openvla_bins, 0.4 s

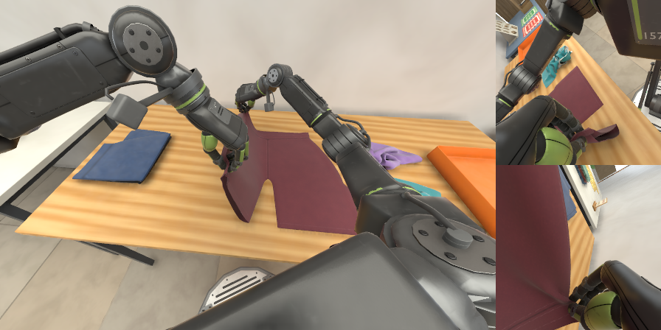R -14 -237 712, -5 25 97, -99 -15 -1, 0, tips 18 44 124, 21 58 127, 4 52 125, -12 47 122, -27 49 109. L -51 0 351, -15 61 78, -98 -17 -5, 0, tips 17 -47 120, 19 -61 126, 3 -57 125, -12 -53 122, -28 -55 110. Base. Head -22 50. Camera 529, 0 -64 -77

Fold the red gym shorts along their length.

128 128 128 128 128 128 0 128 128 128 128 128 128 128 128 128 128 128 128 128 128 128 128 128 128 128 128 128 0 128 128 128 128 128 128 128 128 128 128 128 128 128 128 128 127 127 128 128 128
